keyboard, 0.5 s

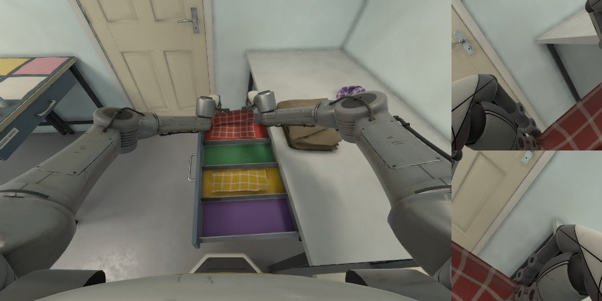R 126 578 743, -2 95 30, -15 -30 94, 0, tips 17 43 134, 27 54 136, 6 54 137, -12 51 131. L -39 589 731, 12 94 31, -3 31 -95, 0, tips 17 -42 135, 25 -54 136, 6 -53 136, -11 -51 132. Base. Head 0 52. Camera 1376, 0 79 62, 100 0 0

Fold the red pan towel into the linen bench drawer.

R> f18 s6 i1 L> f18 s6 i1
